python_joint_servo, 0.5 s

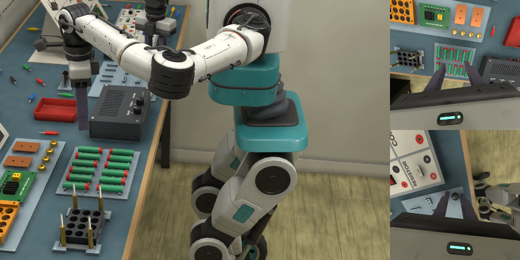R joints 77 78 -97 134 75 -78 -5, 304 -300 20, 0 0 -100, -90 44 0, 36. L joints 99 60 -91 105 96 -95 -122, 443 298 161, 0 0 -100, 22 -98 0, 60. Torso joints 340. Base. Camera 178 1660 984, -1 -85 -53, -100 -1 4
right.servo_j([1.351, 1.354, -1.685, 2.341, 1.304, -1.369, -0.094])
right.gripper.move(0.036)
left.servo_j([1.723, 1.042, -1.586, 1.840, 1.676, -1.664, -2.122])
left.gripper.move(0.060)
torso.move(0.340)
base.move(0.000, 0.000, 0.000)

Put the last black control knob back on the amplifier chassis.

right.servo_j([1.351, 1.355, -1.685, 2.342, 1.304, -1.369, -0.094])
right.gripper.move(0.000)
